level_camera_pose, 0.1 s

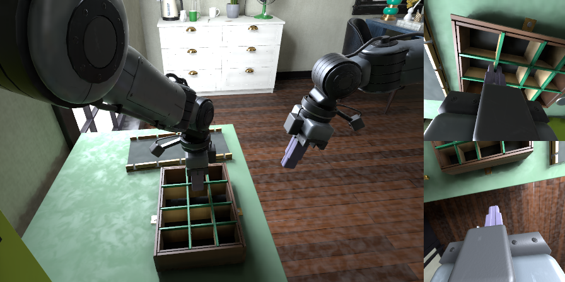R 176 370 447, -25 97 -3, -11 0 99, 0. L -38 461 469, 0 100 0, 11 0 -99, 4. Camera 518, 0 57 82, 100 0 0
R544592362475597497489500599000 L491615367500600500511500401004

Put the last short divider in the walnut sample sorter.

L491617367500600500512500401000
